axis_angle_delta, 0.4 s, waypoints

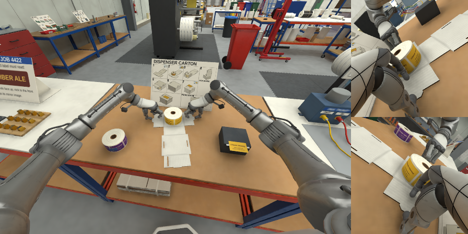R 704 -165 867, 1 18 -98, 2 98 18, 20, tips 16 26 122, 17 76 123, 7 47 80, -11 43 71. L 710 63 878, 0 -20 -98, 1 98 -20, 20, tips 16 -25 122, 17 -76 124, 7 -47 80, -11 -44 71. Base. Camera 139 -8 1428, 72 -7 -69, -9 -100 0

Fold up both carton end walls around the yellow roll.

right position: 0.0 0.3 0.0; gripper: 2.0; thumb: 0.0 -0.1 0.0; index: 0.0 0.0 0.0; middle: 0.0 0.0 0.1; ring: 0.0 0.0 -0.1
left position: 0.0 0.0 0.0; gripper: 2.0; thumb: 0.0 0.0 0.0; index: 0.0 0.0 0.0; middle: -0.1 0.0 0.0; ring: -0.1 0.0 0.0
base: 0.0 0.0 0.0
